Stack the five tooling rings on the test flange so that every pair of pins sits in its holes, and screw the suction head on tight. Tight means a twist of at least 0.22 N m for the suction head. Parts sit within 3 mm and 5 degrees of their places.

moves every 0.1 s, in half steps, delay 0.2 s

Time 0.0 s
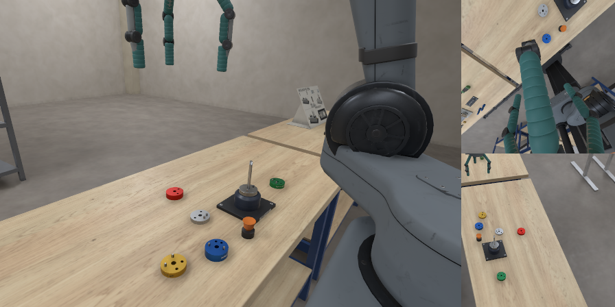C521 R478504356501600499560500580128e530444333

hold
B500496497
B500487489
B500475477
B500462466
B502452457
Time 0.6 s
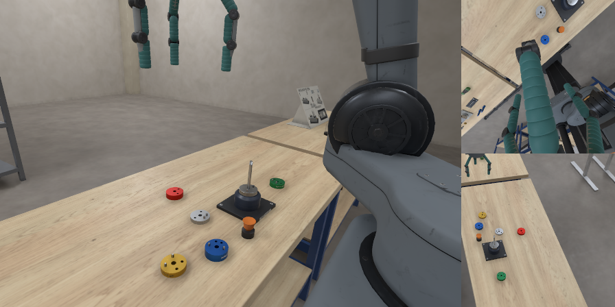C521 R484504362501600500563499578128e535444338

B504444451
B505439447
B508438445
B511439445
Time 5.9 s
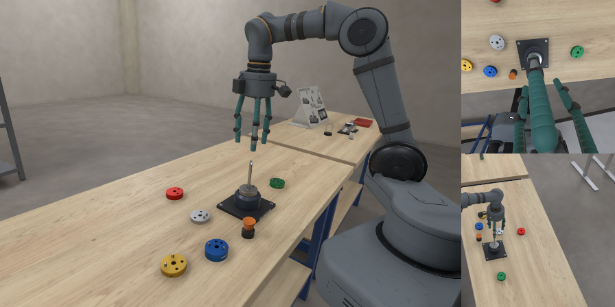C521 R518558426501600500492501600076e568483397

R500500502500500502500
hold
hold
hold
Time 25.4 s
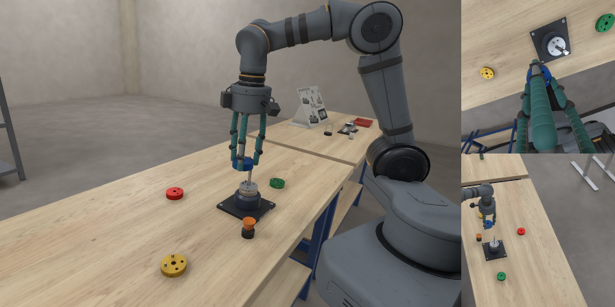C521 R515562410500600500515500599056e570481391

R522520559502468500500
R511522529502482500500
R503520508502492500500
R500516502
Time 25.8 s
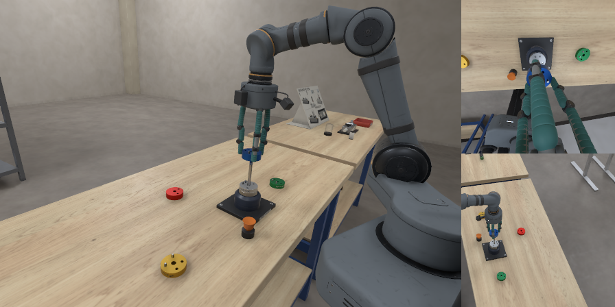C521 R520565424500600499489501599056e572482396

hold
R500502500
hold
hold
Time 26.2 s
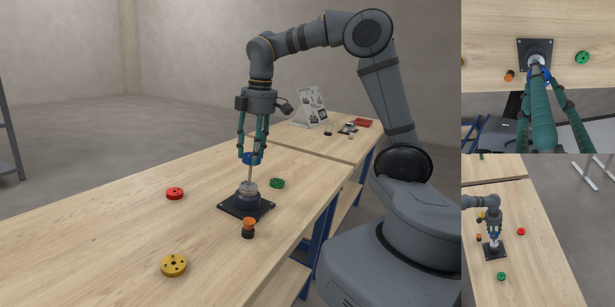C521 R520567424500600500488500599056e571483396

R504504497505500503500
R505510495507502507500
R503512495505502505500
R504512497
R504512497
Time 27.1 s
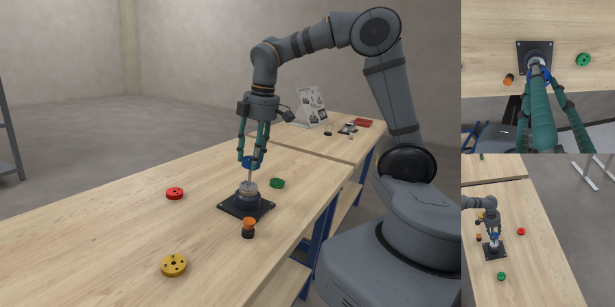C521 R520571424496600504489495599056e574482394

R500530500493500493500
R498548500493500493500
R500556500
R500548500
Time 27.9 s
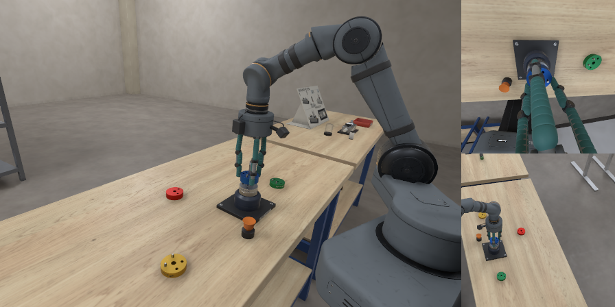C521 R520584424500600500489500599056e568487399

R500510500
R500508500
R500506500
hold
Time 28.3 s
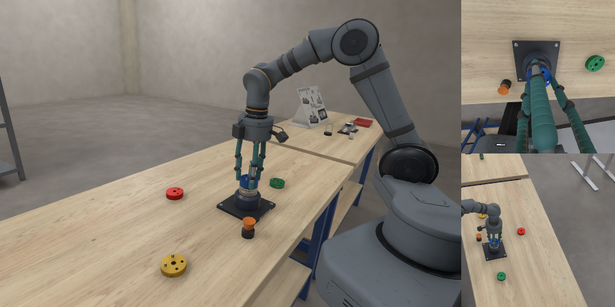C521 R520587424500600500489500599056e567487399

hold
R500502500500500500520
R500500500
hold
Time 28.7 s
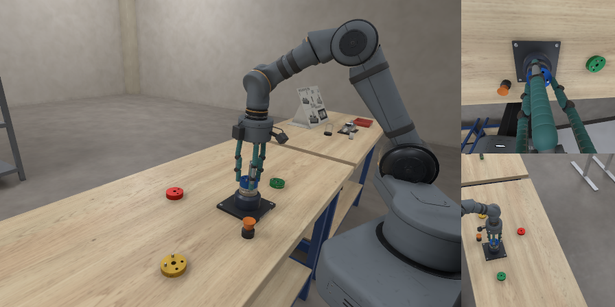C521 R520587424500600500489500599056e567487399

hold
hold
hold
hold
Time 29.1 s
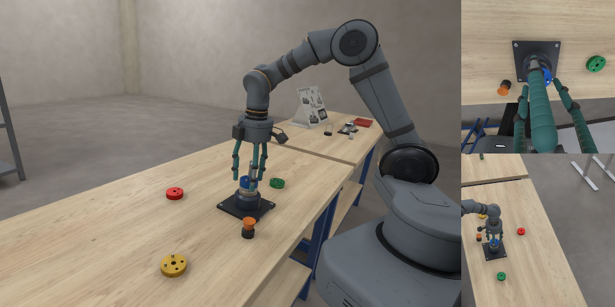C521 R520587424500600500489500599076e567487399

hold
R500484500
R502462500
R500430500500496500500
R503408504500488500500
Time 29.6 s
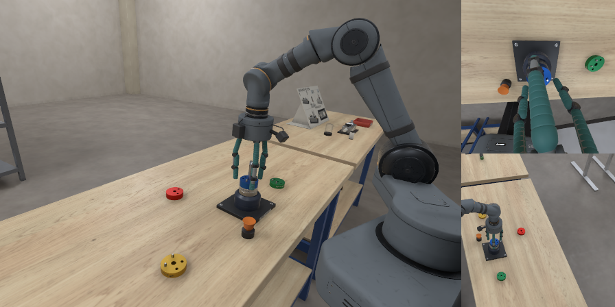C521 R520584424500600500489500599076e568486398

R518404521500478500500
R538416544500470498500
R557452569500466498500
R568490586502464498500
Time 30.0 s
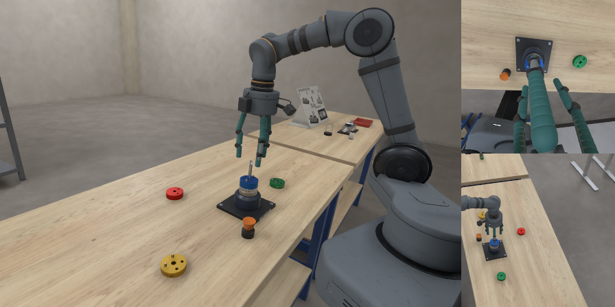C521 R524564429499600500474500597076e574482397

R570524589502462498500
R565548584500462498500e524522546
R557570573500464500500e521528549
R554582566502464500500e518530544
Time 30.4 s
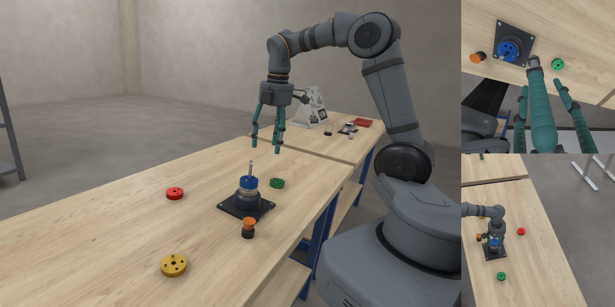C521 R538567447500600499448501585076e579484406

R549588560502462500500
R544588555502464500500
R537586546502468500500
R526578534502472502500
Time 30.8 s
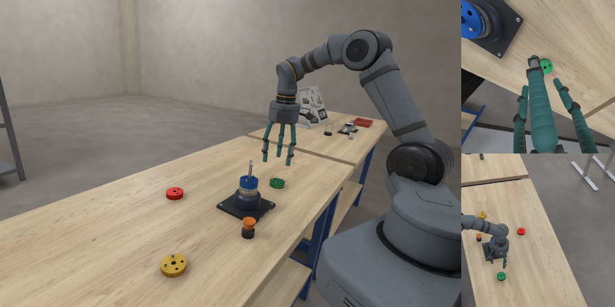C521 R549586460500600499426501568076e582492416

R516558520502480502500
R508536511504488499500
R501516504
hold
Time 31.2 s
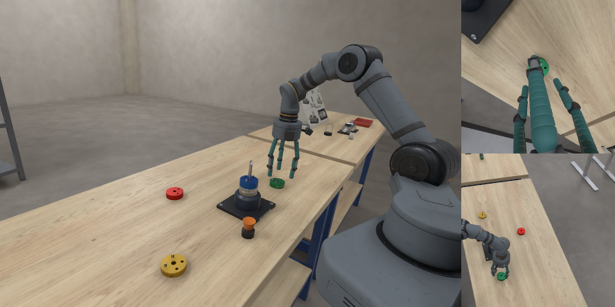C521 R553599466500600500416500555076e582498422

R500498500500500502500
hold
hold
R494524499
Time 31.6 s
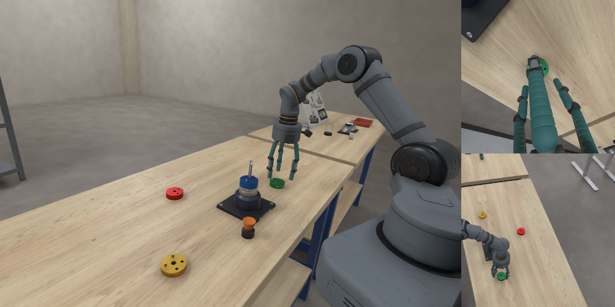C521 R553599466500600500416500554076e582498422

R489546498
R491544497
R498526498500500500471
R502512500
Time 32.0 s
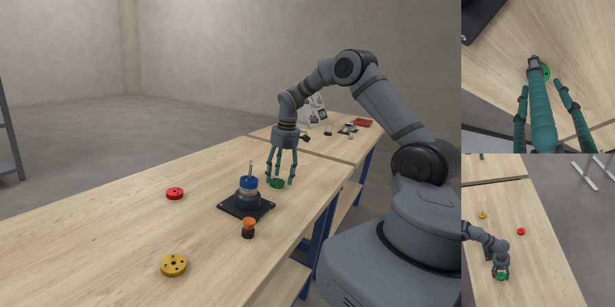C521 R552607465500600500416500554076e580501424

hold
hold
hold
hold
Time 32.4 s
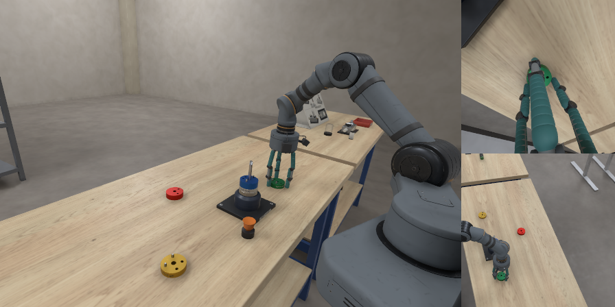C521 R552608465500600500416500554057e580502424

hold
hold
hold
hold
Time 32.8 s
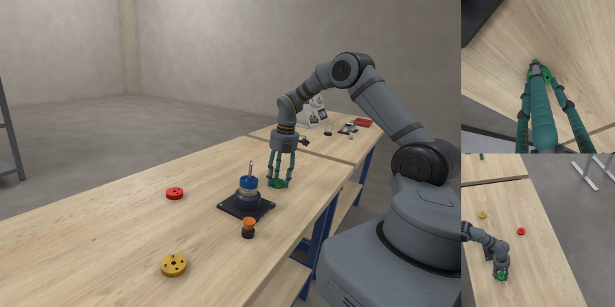C521 R552608465500600500416500554056e580502424

R500484500
R500462498
R495430493500508500500
R489406486500518500500
R476398470500534500500
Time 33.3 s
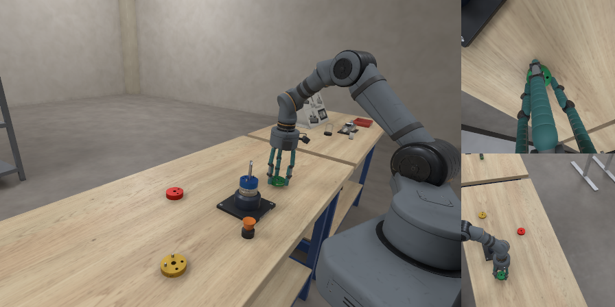C521 R552603465500600500417500555056e581498422

R463402454498548498500
R453408441498556498500
R448414434498558500500e490472453
R445422428498558500500
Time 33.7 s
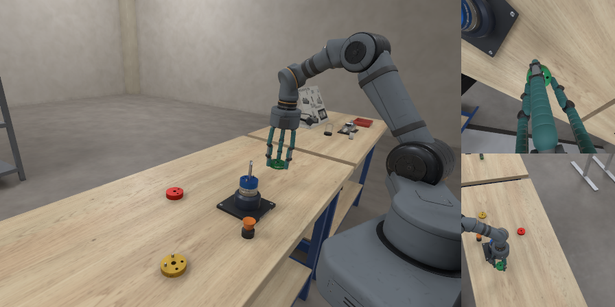C521 R546581458500600501436499577056e581488411

R442428425498560500500
R435446418498560500500
R430468413498558500500
R435490418498554500500
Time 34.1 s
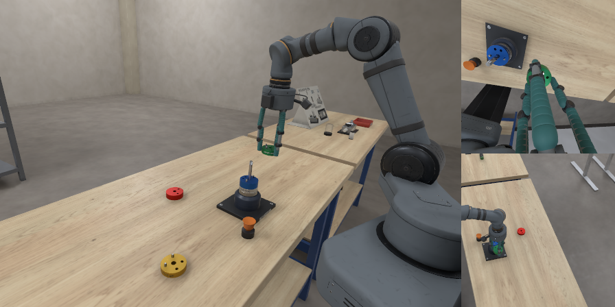C521 R534564442500600501475499597056e578483401

R445508430498546500500
R464518456498532502500
R482522477498520502500
R497520492
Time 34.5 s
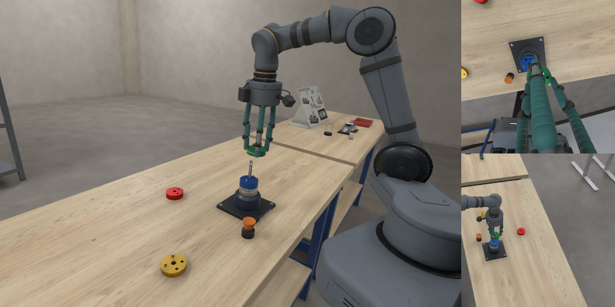C521 R521563426501600501513499599056e572482396

R500516500
R500508500
hold
hold
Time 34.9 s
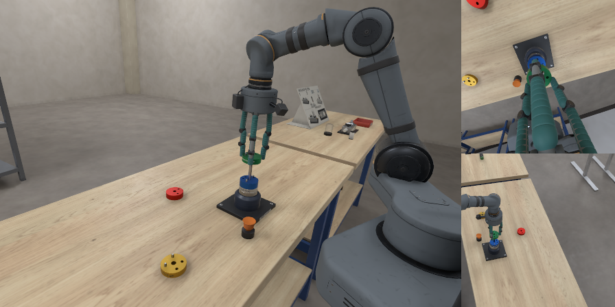C521 R520568424500600500519500598056e571482396

hold
R502504498505500503500
R503510495507502507500
R505512495
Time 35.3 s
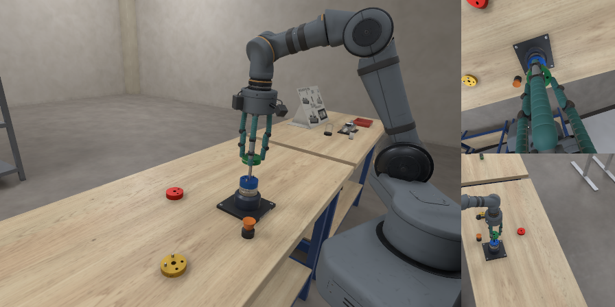C521 R520568424499600501519499598056e572482396

R504512497500500502500
R502512498
hold
hold
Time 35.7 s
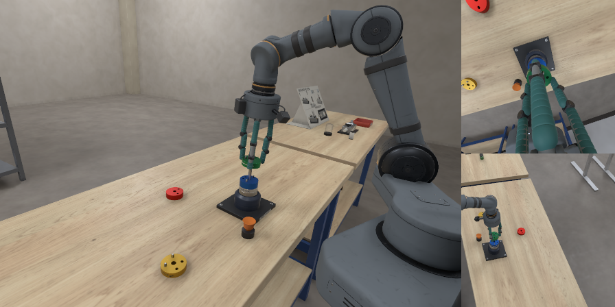C521 R520571424496600504519497598056e574482394

hold
R502518500495500495500
R500536500490500492500
R498544500
R500538500
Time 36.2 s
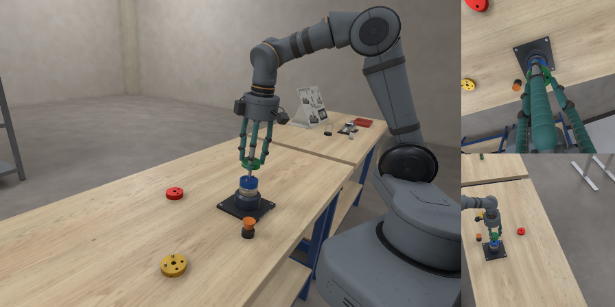C521 R520573424498600502519498598056e571483397

R500526500
R500516500
R500512500
R500508500
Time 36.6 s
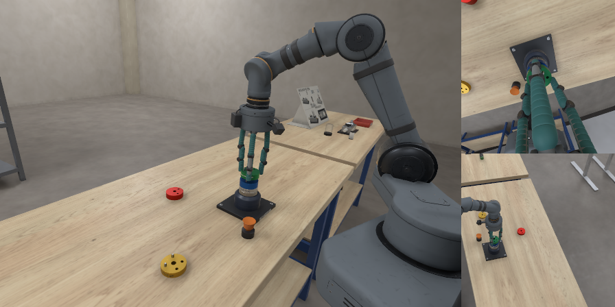C521 R520581424500600500519500598056e569485398

R500506500
R500506500
R500504500
R500504500
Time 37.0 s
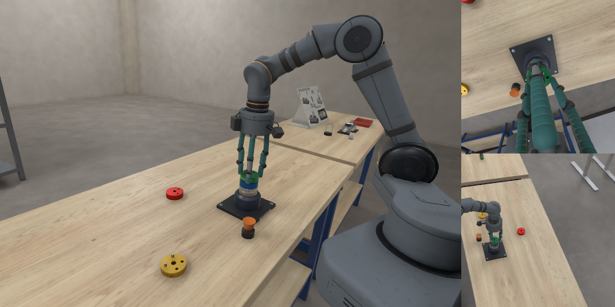C521 R520583424500600500519500598056e568486398

hold
hold
R500502500500500500520
hold
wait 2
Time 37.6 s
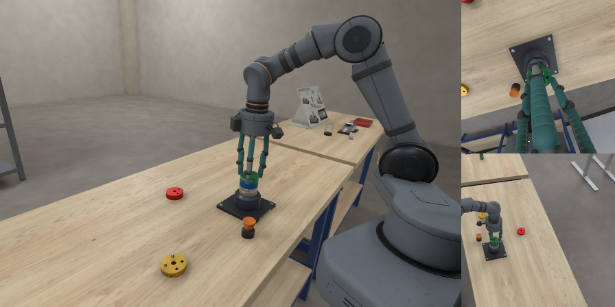C521 R520583424501600500519500598056e568486398

hold
hold
R500500500
hold
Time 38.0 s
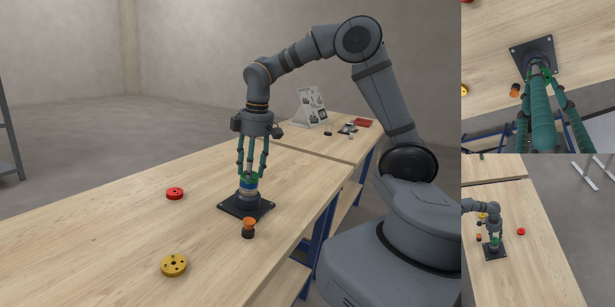C521 R520583424500600500519500598063e568486398

hold
hold
R500482500
R500460500500502500500
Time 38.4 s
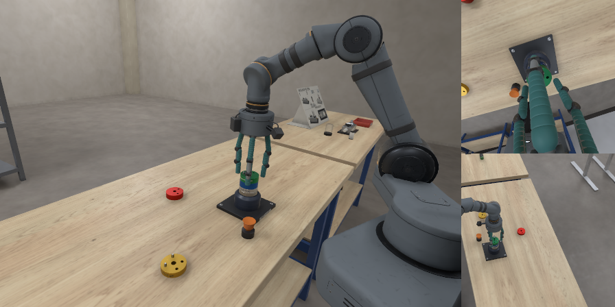C521 R520583424500600500519500598076e568486398

R497428494500512500500
R489408484500528500500
R467420453498552500500
R448448422498572500500
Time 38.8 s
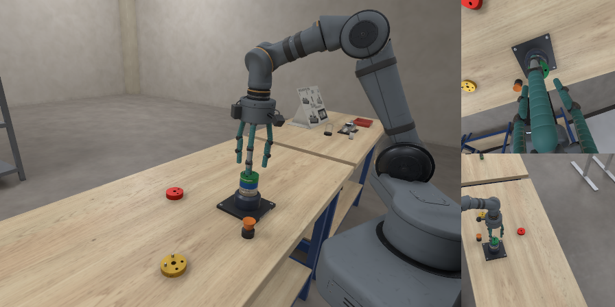C521 R519568423499600500529500596076e571482396

R434484404500584498500e462506470
R431512398500588498500
R434534402498590500500
R434548404498590502500
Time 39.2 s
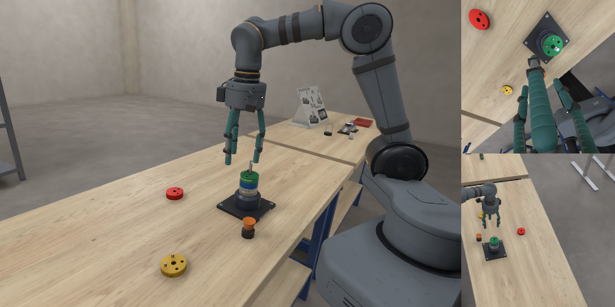C521 R507563404501600501578499562076e563482389

R437556405498590502500
R439558407498590502500
R439560409498590502500
R437562409498588502500
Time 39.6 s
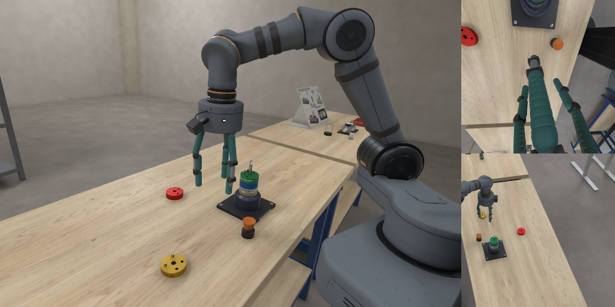C521 R493574383501600501600499499076e550487382

R437564409498588502500
R442566415499588504500
R453572429499580504500
R465572449498568502500
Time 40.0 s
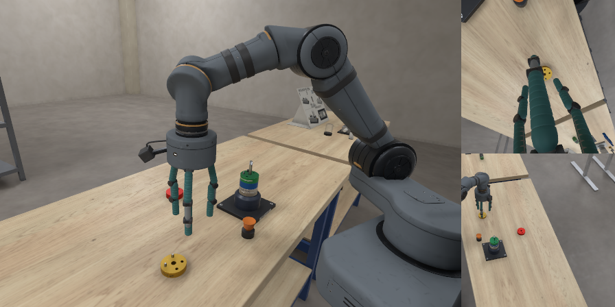C521 R481588364501600501577500436076e535496373

R479556471498548502500
R489538486498530502500
R497518494498514502500e500516498
Re504510501
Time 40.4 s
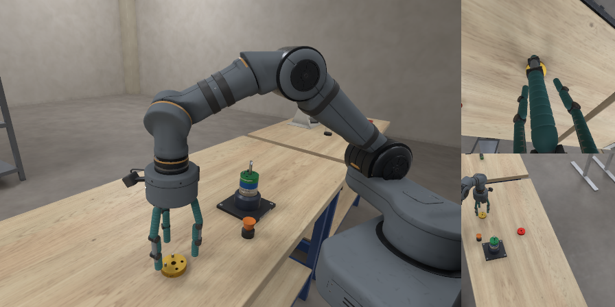C521 R476600356501600500547500412076e528504368

hold
hold
R499522508
R499542516
